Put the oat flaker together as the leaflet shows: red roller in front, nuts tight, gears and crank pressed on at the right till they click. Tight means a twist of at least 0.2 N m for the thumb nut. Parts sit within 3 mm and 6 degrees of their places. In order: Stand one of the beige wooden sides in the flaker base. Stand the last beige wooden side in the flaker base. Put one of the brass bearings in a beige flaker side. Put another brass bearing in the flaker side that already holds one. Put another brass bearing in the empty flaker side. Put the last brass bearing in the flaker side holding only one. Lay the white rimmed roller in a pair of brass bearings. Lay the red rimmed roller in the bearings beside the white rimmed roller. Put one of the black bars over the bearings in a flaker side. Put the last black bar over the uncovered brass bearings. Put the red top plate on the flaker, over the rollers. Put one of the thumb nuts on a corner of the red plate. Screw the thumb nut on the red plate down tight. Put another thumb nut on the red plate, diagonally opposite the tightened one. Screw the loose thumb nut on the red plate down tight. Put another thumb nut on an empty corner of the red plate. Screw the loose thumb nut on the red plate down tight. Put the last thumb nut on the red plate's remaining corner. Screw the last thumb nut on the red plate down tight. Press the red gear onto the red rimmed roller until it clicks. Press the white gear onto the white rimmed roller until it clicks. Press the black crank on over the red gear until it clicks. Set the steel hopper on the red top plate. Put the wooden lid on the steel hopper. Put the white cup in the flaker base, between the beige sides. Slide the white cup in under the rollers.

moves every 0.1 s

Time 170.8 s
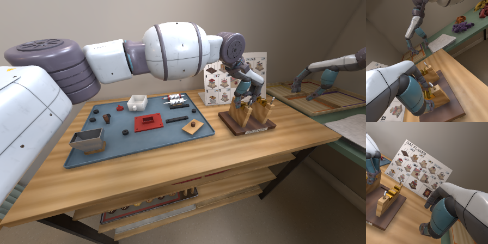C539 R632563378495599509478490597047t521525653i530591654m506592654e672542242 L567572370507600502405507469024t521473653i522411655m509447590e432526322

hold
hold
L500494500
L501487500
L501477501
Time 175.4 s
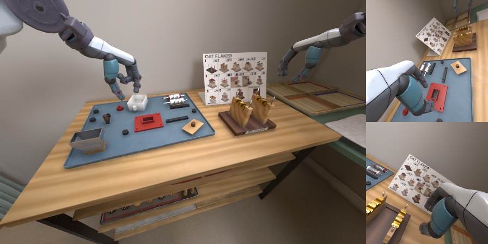C539 R609546384495599509479490597045t521525653i530590654m506591654e666544262 L449552353500600500451500413025t521473653i522411655m509446593e347516259

R464500510i500500501 L464504494500493500500
R462501510500498500500 L469504494500494501500
R460503510i500499500 L478504496499495501500
R458502510500499499500 L486501498
R458502511500499499500e484500528 L494500499500499500500
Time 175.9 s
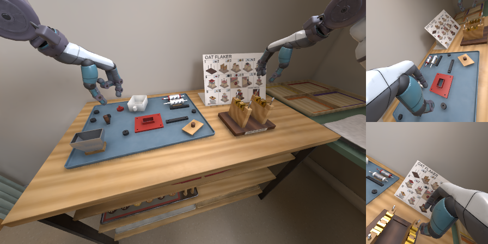C539 R589547389495600509476491597045t521525653i530590655m506591654e659546276 L435554351500600500460500409025t521473653i522411655m509446593e341521249

R458502512t500501500m500499500
R458502511500498500500t500503500i500498500
R457503510t500501500i500499500
R457504511500499499500i501500500e480500527
R457504511500499499500i500501500
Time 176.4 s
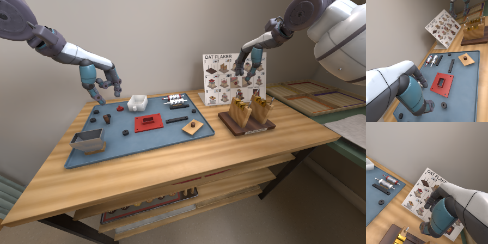C539 R566549395496600508474491596042t521527653i530589655m506590654e649546292 L434554350500600500460500408025t521473653i522411655m509446593e341521249

R457503510
R457504509501498500500
R457505509
R458506509500499499500e476499524
R459506511500499499500
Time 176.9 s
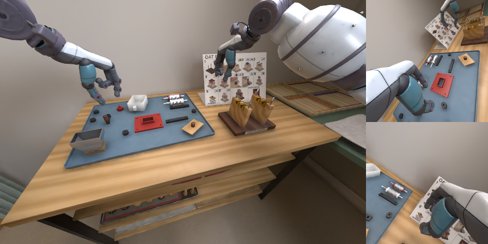C539 R543551399497600508471491595043t521527653i530590655m506590654e635546305 L434553350500600500460500408025t521473653i522411655m509446593e341521249

R461506513
R462507512501499500500
R463509512t500501500i500499500m500499500
R464512512t500503500i500498500e474501518
R464515514t500501500i500499500
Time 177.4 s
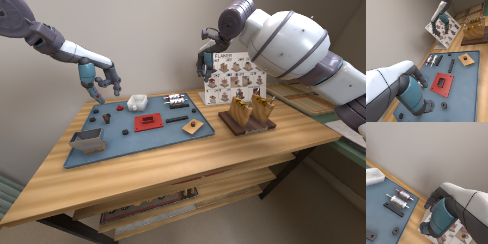C539 R523555406498600508470492595041t522527653i530589655m506589654e621546317 L434553350500600500460500408025t521473653i522411655m509446593e341521249

R464518514
R464521514t500499500
R465522515
R465524516m500501500e472507514
R464525516m500499500
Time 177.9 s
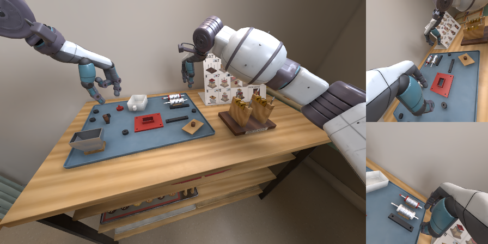C539 R504566414498600508470492595041t521527653i530588655m506589654e606550325 L434553350500600500460500408025t521473653i522411655m509446593e341521249

R465525515
R471523512m500499500
R478518509
R485512506
R490508503
